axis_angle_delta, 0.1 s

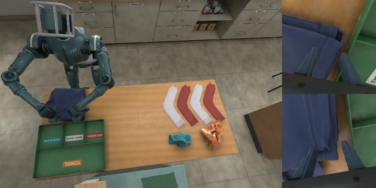R 524 -96 76, -11 0 -99, 99 8 -11, 50. L 519 55 77, -12 -13 -98, 99 8 -13, 44. Base. Camera 850 442 1323, -38 9 -92, 4 100 8

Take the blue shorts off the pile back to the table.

right position: 0.1 0.2 -0.4; rotation: -0.05 -1.00 0.00 1.0
left position: 0.2 0.0 -0.6; rotation: -0.08 -0.98 0.21 0.3
base: 0.0 0.0 0.0
